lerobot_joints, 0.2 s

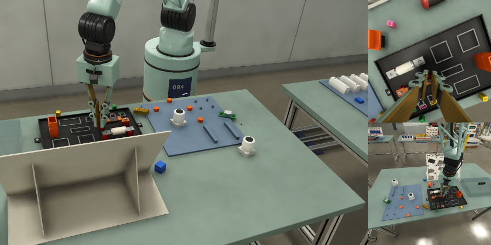R joints 43 35 107 0 38 -12, 568 -501 856, 0 0 -100, -52 -86 0, 10. Torso joints 5. Base. Camera 1671 -719 1617, -74 37 -56, 38 92 10
{"j1.pos": 42.9, "j2.pos": 35.2, "j3.pos": 107.0, "j4.pos": -0.3, "j5.pos": 37.8, "j6.pos": -11.6, "grip.pos": 6, "t1.pos": 5.0, "forward.pos": 0.0, "left.pos": 0.0, "turn_left.pos": 0.0}

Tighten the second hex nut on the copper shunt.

{"j1.pos": 43.3, "j2.pos": 35.3, "j3.pos": 106.8, "j4.pos": 0.0, "j5.pos": 38.2, "j6.pos": -1.8, "grip.pos": 0, "t1.pos": 5.0, "forward.pos": 0.0, "left.pos": 0.0, "turn_left.pos": 0.0}
